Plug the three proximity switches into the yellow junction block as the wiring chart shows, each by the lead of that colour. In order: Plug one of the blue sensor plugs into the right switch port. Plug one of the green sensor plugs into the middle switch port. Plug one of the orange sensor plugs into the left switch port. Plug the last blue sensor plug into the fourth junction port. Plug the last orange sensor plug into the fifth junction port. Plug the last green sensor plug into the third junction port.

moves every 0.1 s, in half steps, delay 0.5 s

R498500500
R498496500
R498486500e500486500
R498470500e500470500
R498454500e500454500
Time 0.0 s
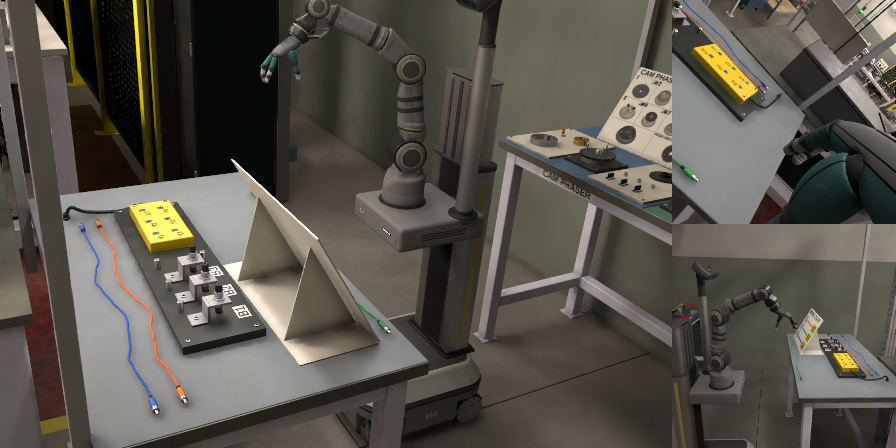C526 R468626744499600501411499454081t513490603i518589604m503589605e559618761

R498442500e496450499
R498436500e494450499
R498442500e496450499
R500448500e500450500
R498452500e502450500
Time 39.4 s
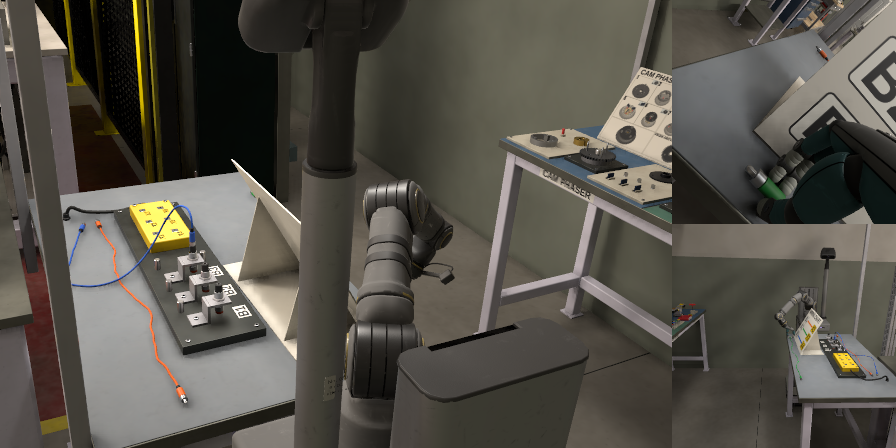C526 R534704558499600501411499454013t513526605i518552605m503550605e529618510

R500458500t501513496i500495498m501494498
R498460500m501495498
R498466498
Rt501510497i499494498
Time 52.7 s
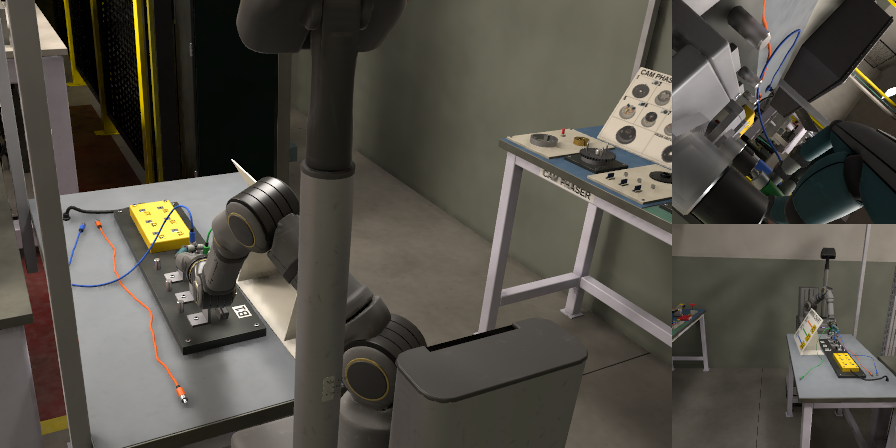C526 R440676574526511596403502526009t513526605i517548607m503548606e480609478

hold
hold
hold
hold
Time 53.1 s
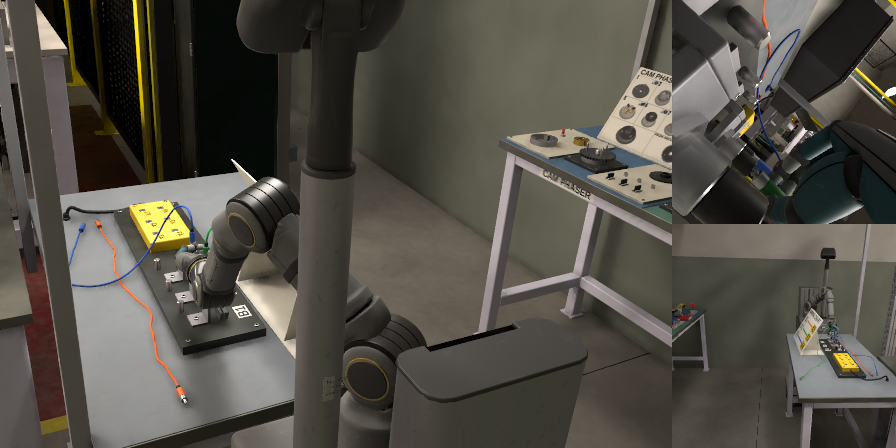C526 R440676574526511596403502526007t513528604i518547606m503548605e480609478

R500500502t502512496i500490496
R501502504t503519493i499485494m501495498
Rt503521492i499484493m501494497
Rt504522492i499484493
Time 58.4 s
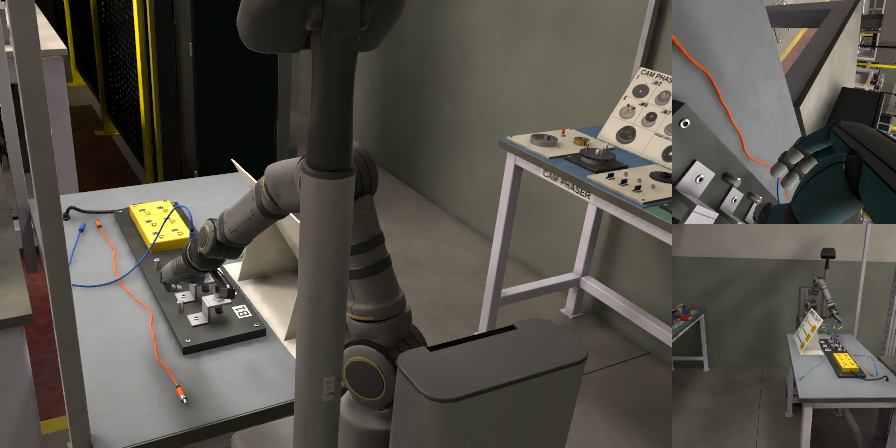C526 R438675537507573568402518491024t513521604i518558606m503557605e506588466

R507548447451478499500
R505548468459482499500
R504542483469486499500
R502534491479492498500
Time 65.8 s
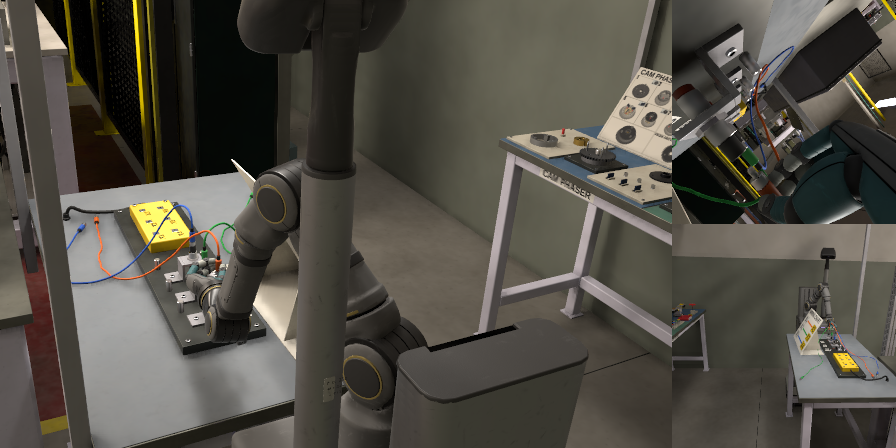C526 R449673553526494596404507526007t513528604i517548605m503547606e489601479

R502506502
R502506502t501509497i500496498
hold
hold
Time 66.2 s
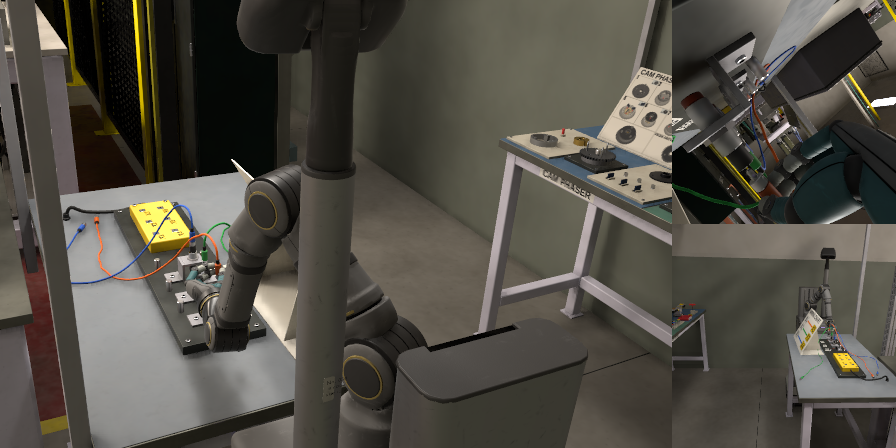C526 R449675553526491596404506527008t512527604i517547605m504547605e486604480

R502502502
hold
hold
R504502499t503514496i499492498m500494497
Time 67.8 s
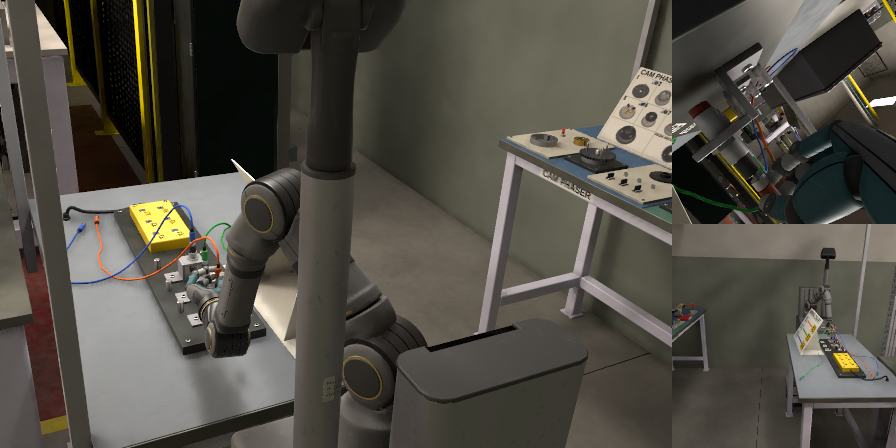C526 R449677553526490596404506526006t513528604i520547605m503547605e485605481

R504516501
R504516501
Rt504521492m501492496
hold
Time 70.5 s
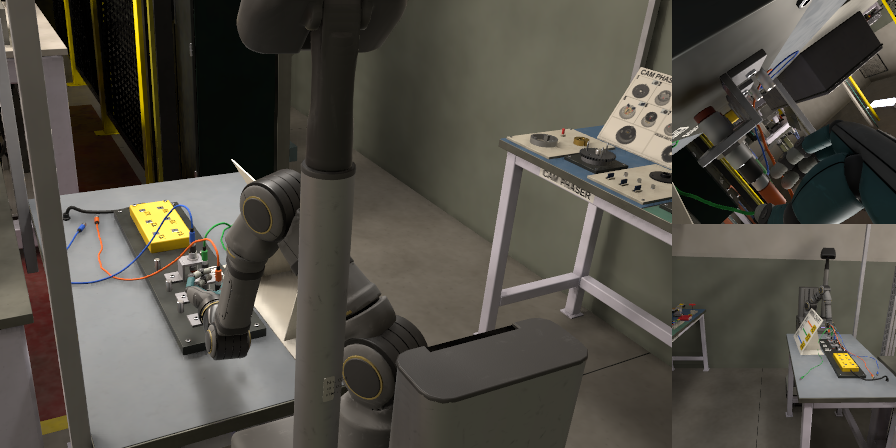C526 R449678553526490596404506526025t512521604i518558606m503558606e485606481

R517450455497522525500
R523444456496534538500
R529436455497538544500
R533430454496542546500
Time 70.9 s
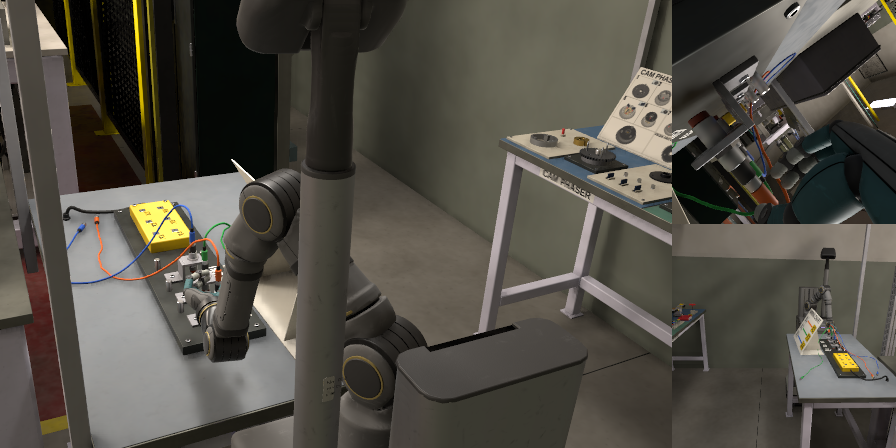C526 R449677550526491596404506526025t512521604i518558606m503558606e485605479

R539428454496542546500
R544426458496544546500
R549426461498544546500
R553428464498544546500
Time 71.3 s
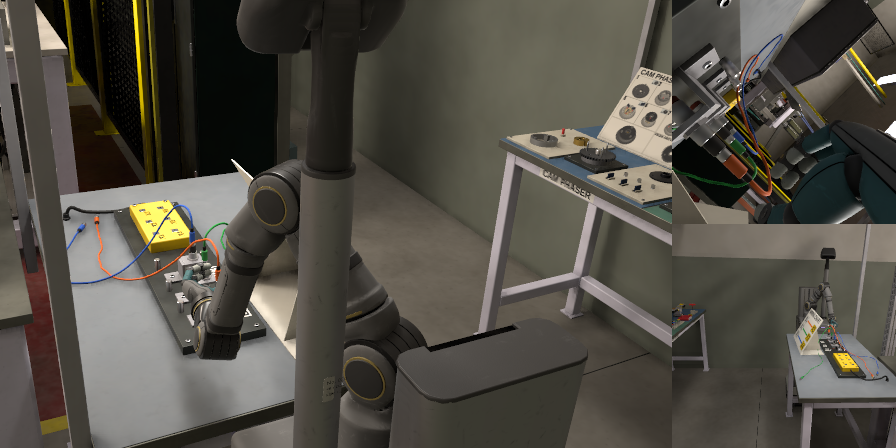C526 R452669542537496593407495536025t512521604i518558606m503558606e489599474

R558432465498544546500
R562436468500544545500
R566440473500544545500
R567444477502544545500
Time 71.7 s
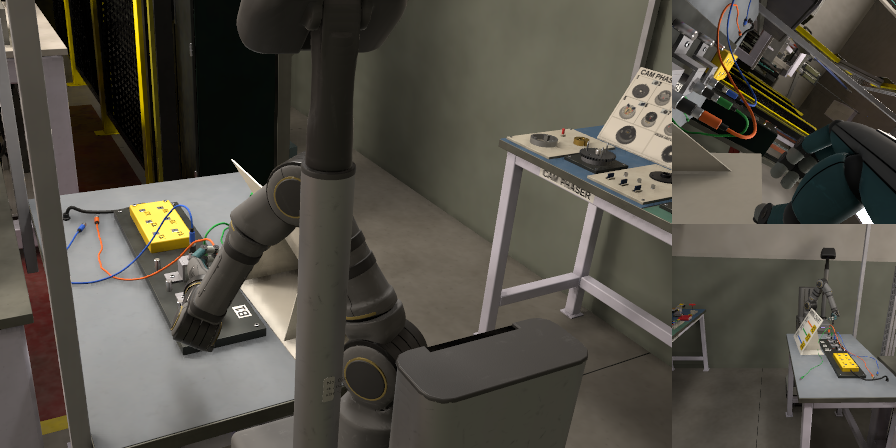C526 R459657533557512581424472558025t512521604i518558606m503558606e496592467

R565446479502544545500
R567448481504546544500
R571452486502546545500
R574460492504544544500
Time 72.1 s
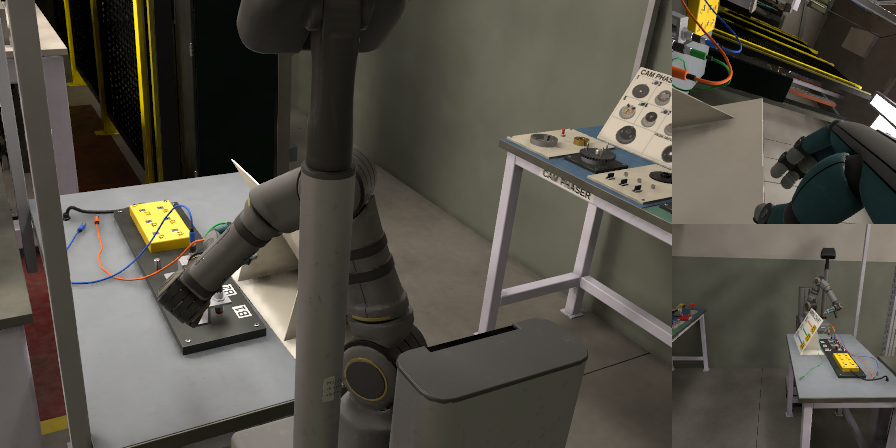C526 R470645526570531564451456575025t512521604i518558606m503558606e506587460

R576466500504542546500
R577474505504542546500
R576478510502540547500
R574486512502540547500
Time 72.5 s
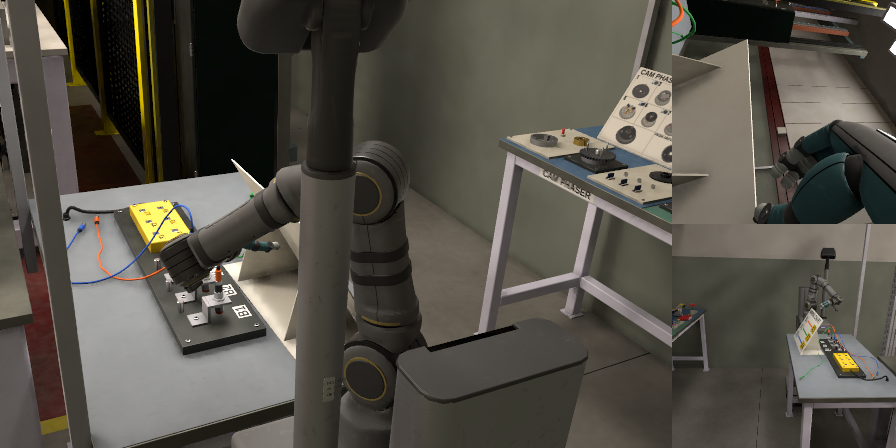C526 R482637521573551545486446583025t512521604i518558606m503558606e516585455

R571492515500538547500
R569498515500538547500
R567500518499536549500
R564500519497536550500
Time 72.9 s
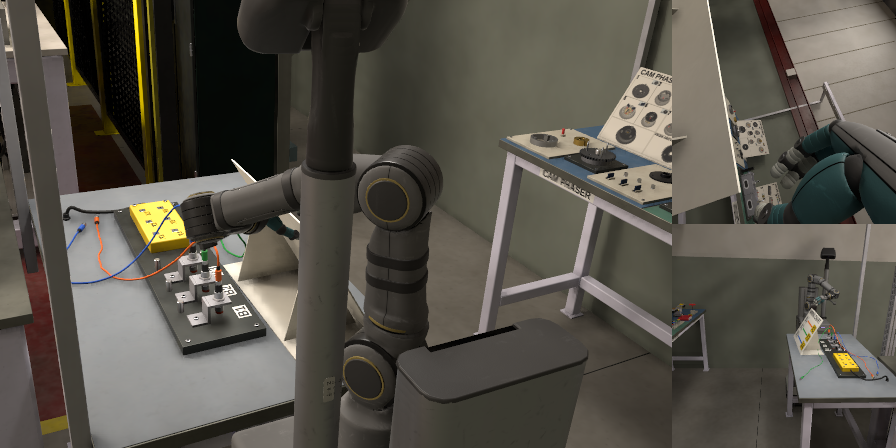C526 R495631519565571527524447581025t512521604i518558606m503558606e525584450

R557502518496536548500
R545502517495534544500
R534502515495530540500
R523502509495524534500
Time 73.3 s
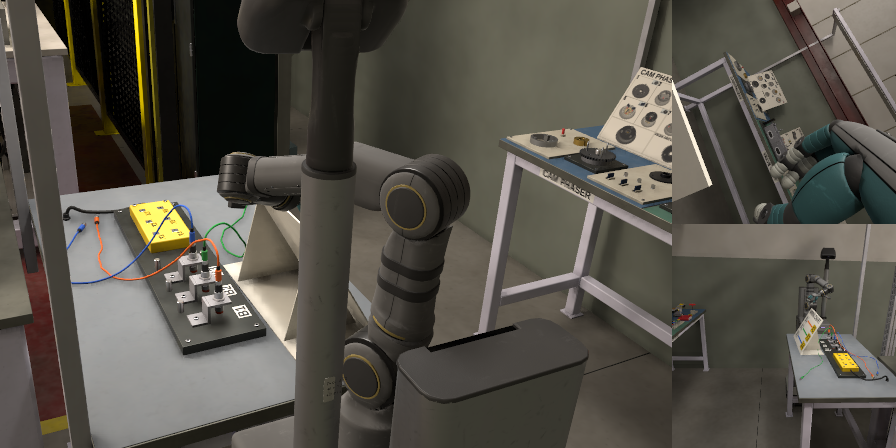C526 R507630520547587514556458571025t512521604i518558606m503558606e531585446

R514502507495518526500
R507500505498512517500
R503500503498508511500
hold
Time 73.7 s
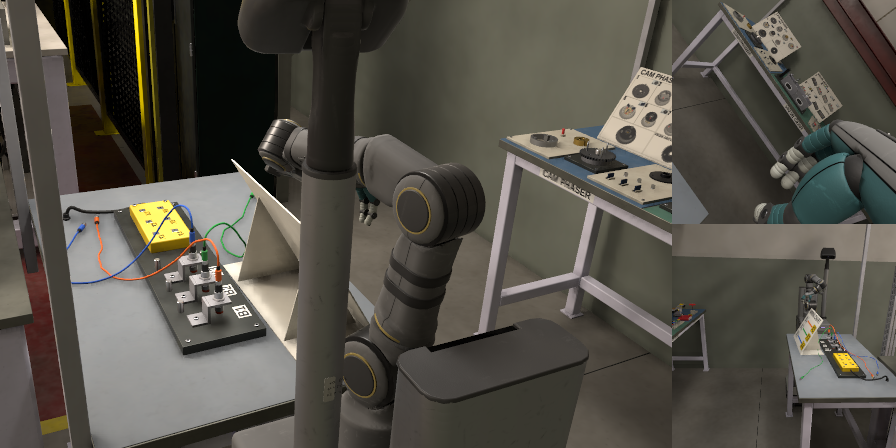C526 R516631523521598504580480557025t512521604i518558606m503558606e535586443

hold
hold
hold
hold
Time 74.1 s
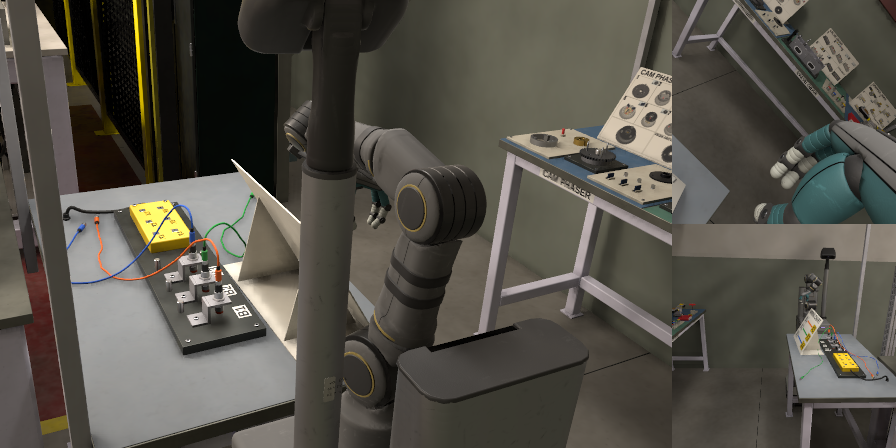C526 R519632524503600499589497546025t512521604i518558606m503558606e535586443

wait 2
B499499501
B497496505
R500500502 B493491512
B490485519
B486480525
B482475531
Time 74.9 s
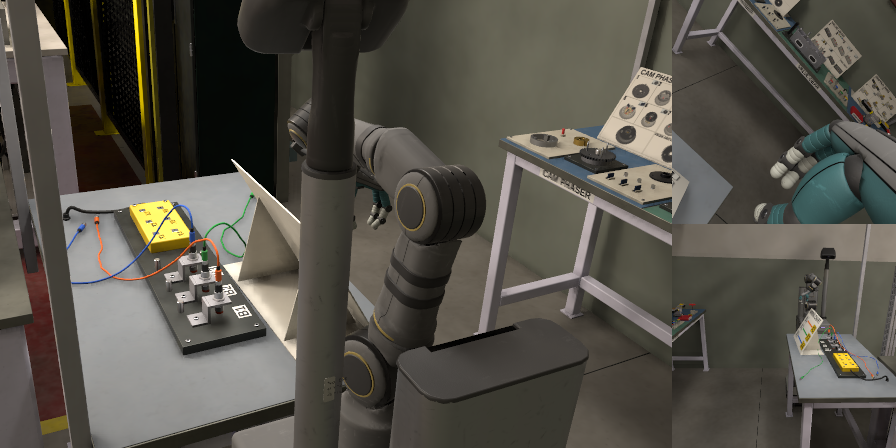C526 R519632524501600499590499545025t512521604i518558606m503558606e535586443

B479470537
B476465543
B473461549
B470456554
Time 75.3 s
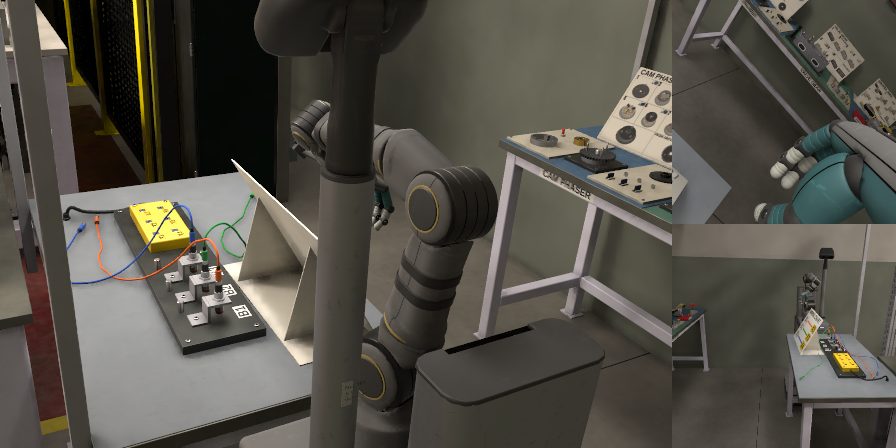C526 R520632522501600499588499548025t512521604i518558606m503558606e539586443

B468452559
B466448563
B465445567
B463442571
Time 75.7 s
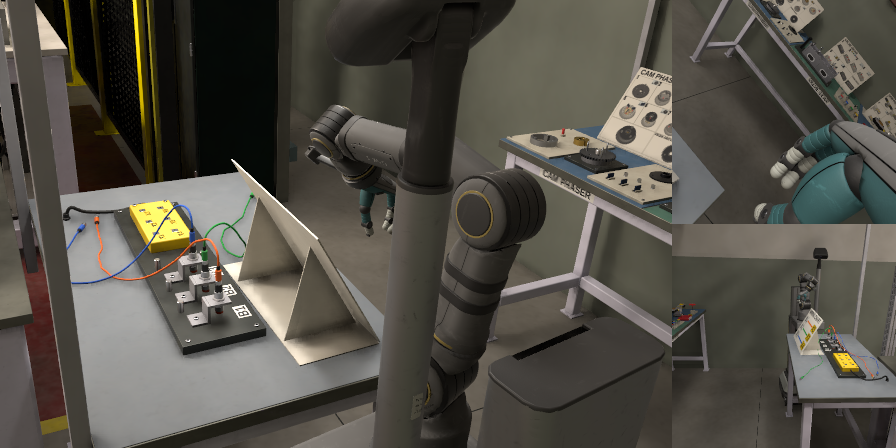C526 R527632519502600499582499557025t512521604i518558606m503558606e552586441

B461440574
B460438576
B459436578
B458435580
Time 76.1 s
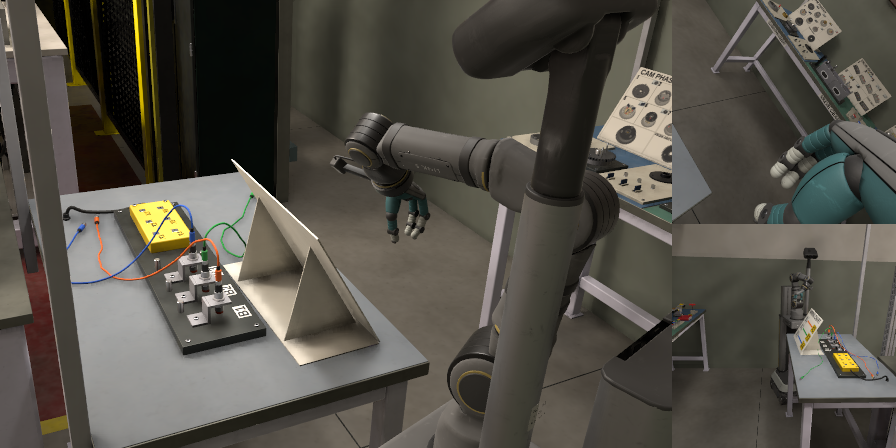C526 R537632514502600500571499570025t512521604i518558606m503558606e574586442

B458434581
B458433581
B458434581
B458435580
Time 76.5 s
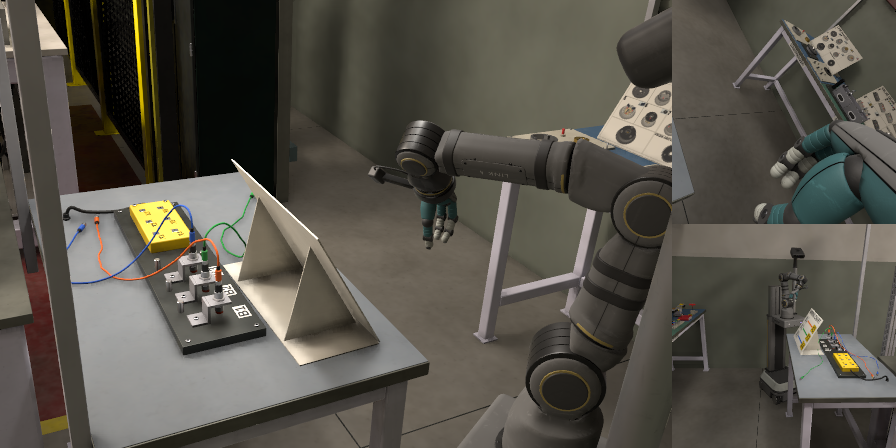C526 R550632511502600500555499584025t512521604i518558606m503558606e601586449

B459436578
B459437576
B461439574
B462442572
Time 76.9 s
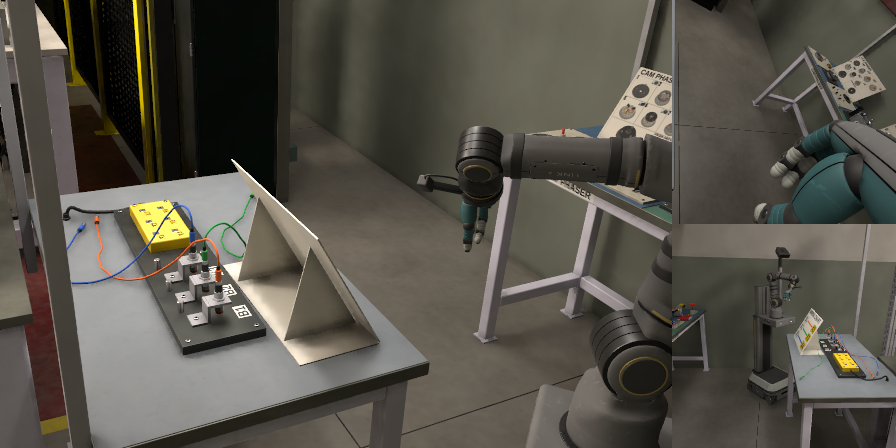C526 R565632512502600500534499594025t512521604i518558606m503558606e629586462

B464445568
B466448564
B468451560
B470455555
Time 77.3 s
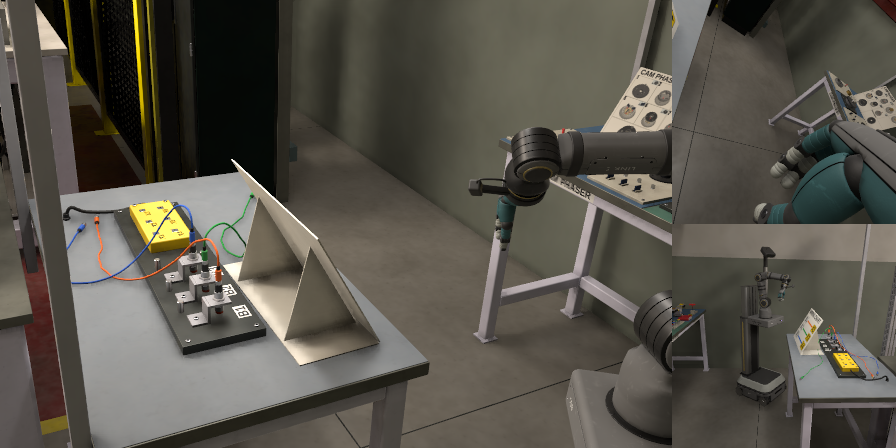C526 R579632515501600501512499599025t512521604i518558606m503558606e652586481

B473460550
B476465544
B479469538
B482474532
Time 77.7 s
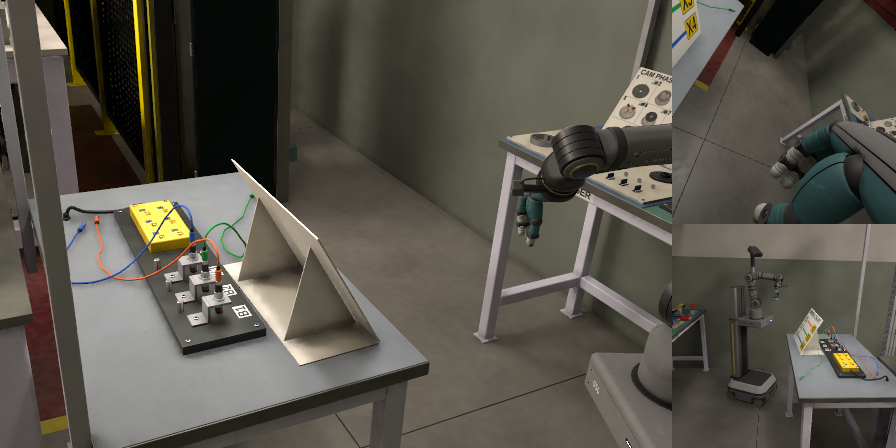C526 R590632520501600501493499600025t512521604i518558606m503558606e669586502

B485479527
B488484520
B492489513
B496495507
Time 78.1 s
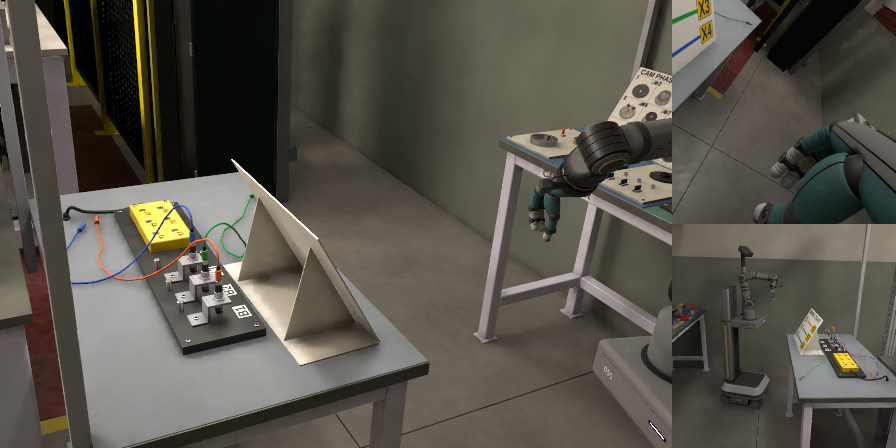C526 R597632526501600501480499598025t512521604i518558606m503558606e678586519

B499498502
B501497500
B502492499
B502488500
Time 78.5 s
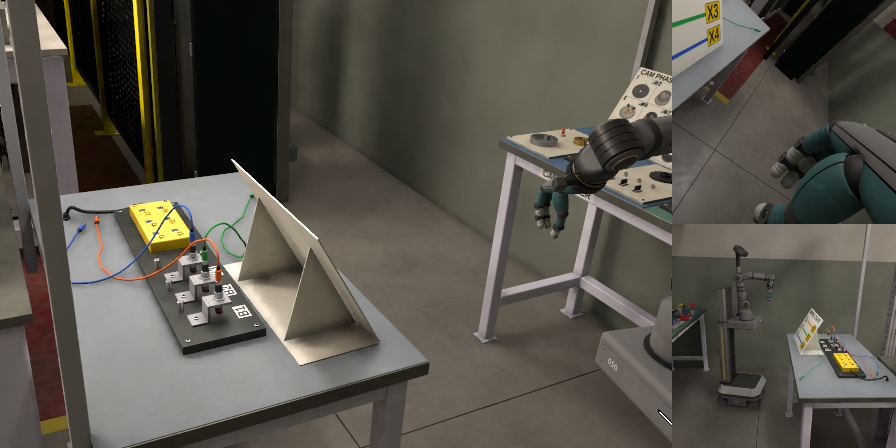C526 R601632529501600501473499596025t512521604i518558606m503558606e683586529

B502484499
B502480499
B503476499
B504472500
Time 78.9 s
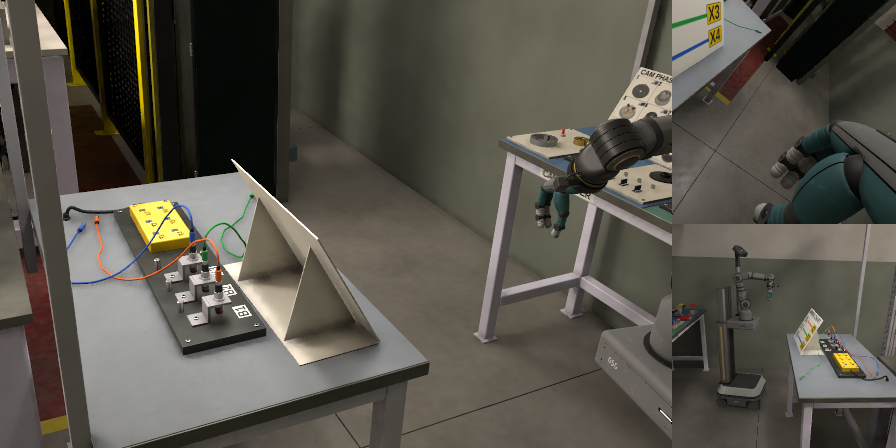C526 R601632529501600501472499596025t512521604i518558606m503558606e683586531

B504469500
B505465499
B505461499
B506458499
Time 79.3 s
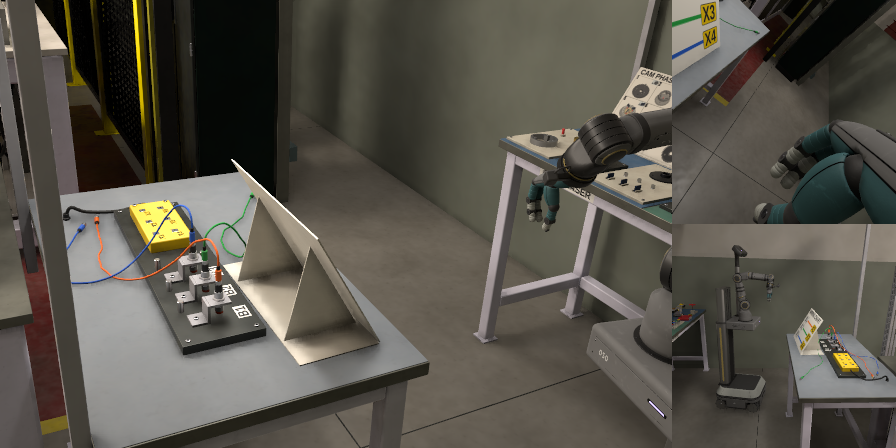C526 R598632536501600501472499596025t512521604i518558606m503558606e681586536

B506455499
B506451498
B506448498
B507445499
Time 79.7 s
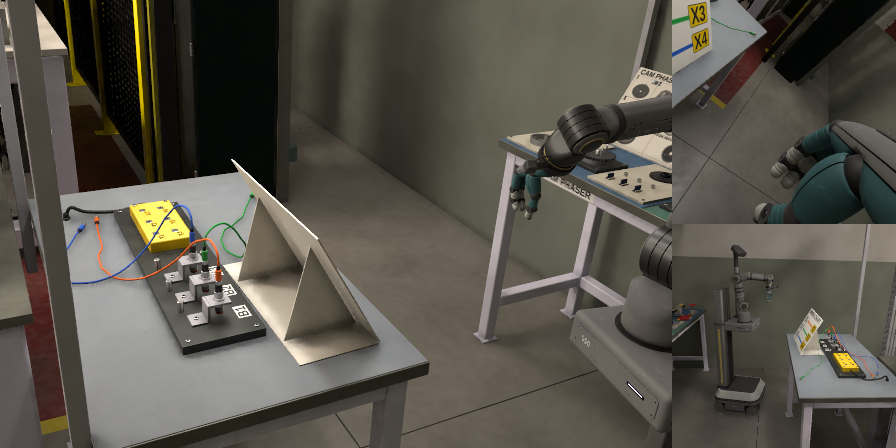C526 R593632549501600501473499596025t512521604i518558606m503558606e676586548

B508442499
B508439499
B508437498
B509435498
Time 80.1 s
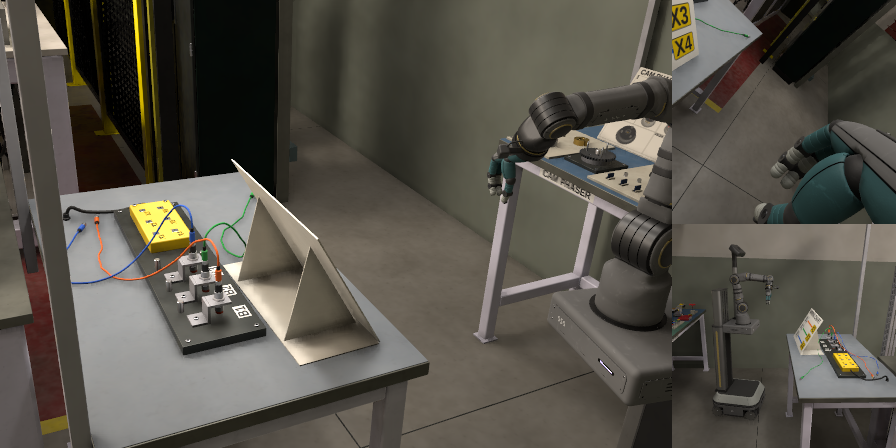C526 R585632567501600501473499596025t512521604i518558606m503558606e669586565

B509432498
B509430499
B509428499
B510427498
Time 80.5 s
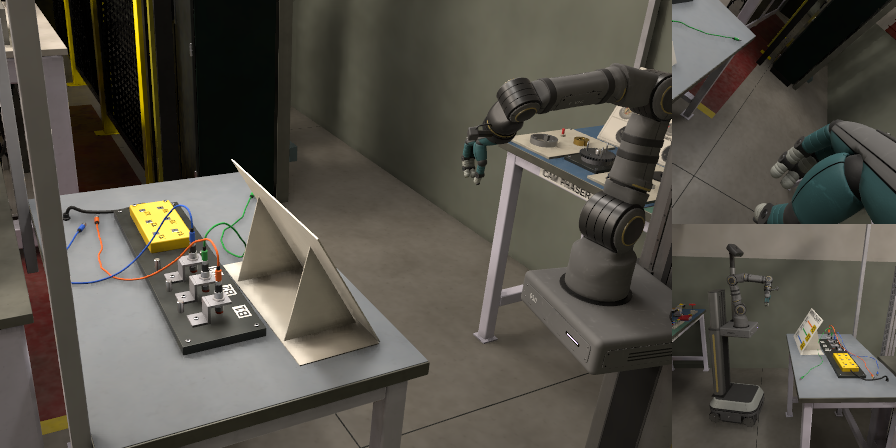C526 R576632589501600501473499596025t512521604i518558606m503558606e660586587

B510425498
B510423498
B510422498
B510421498
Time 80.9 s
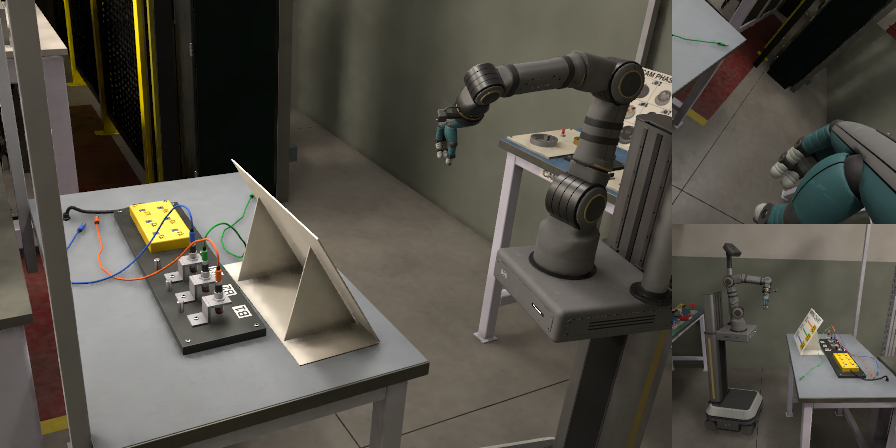C526 R566632616501600501474499596025t512521604i518558606m503558606e649586612

B510421498
B510420498
B511419498
B511419498
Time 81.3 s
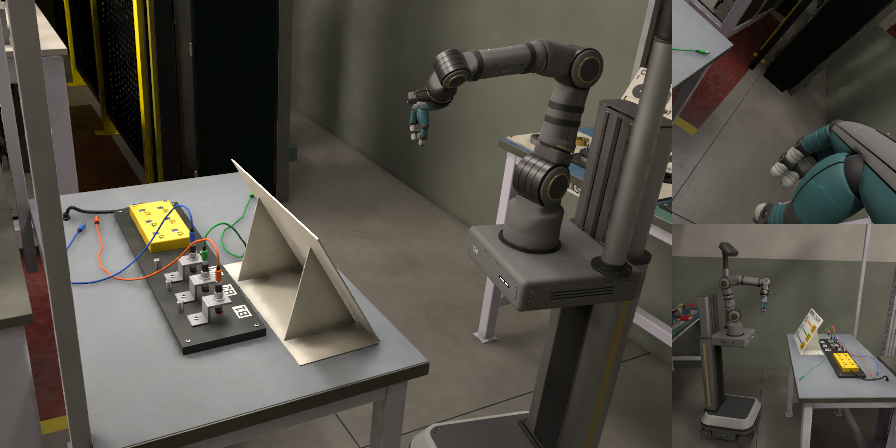C526 R554632645501600501474499597025t512521604i518558606m503558606e638586641

B511419498
B510420498
B510420498
B510421498
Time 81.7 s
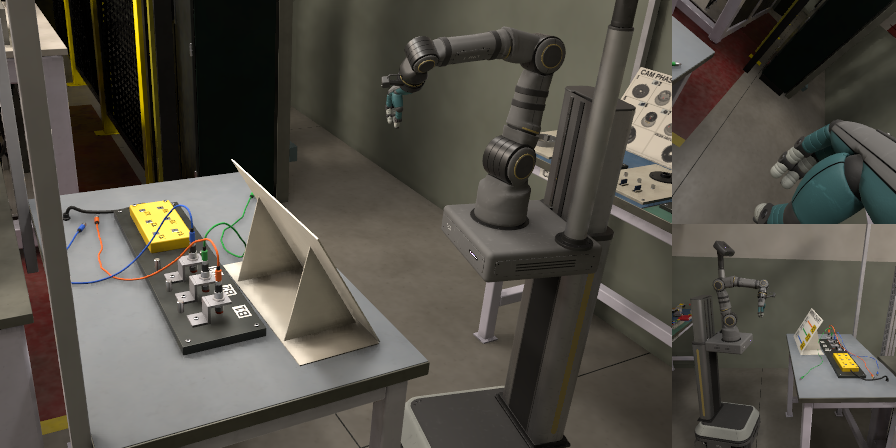C526 R542632676501600501475499597025t512521604i518558606m503558606e626586671

B510421498
B510422498
B510423498
B510425498
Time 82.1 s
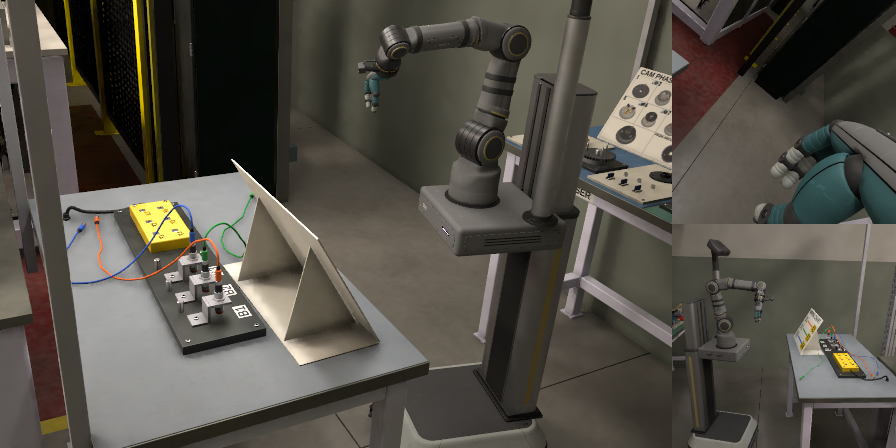C526 R530632708501600501475499597025t512521604i518558606m503558606e614586703

B510426498
B510428498
B509430499
B509432499
